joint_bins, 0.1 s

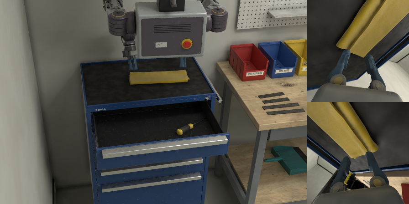R joints 95 5 30 77 33 -44 -78, 334 -134 206, -46 7 -88, 80 -40 -45, 37. L joints 96 7 29 79 31 -43 -76, 330 145 205, -46 -9 -88, -79 -42 45, 37. Torso joints 738. Base. Camera -1770 273 1363, 83 -10 -55, -11 -99 1

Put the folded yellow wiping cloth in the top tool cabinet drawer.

129 136 136 134 135 135 139 145 132 134 132 136 131 135 141 145 128 128 128 128
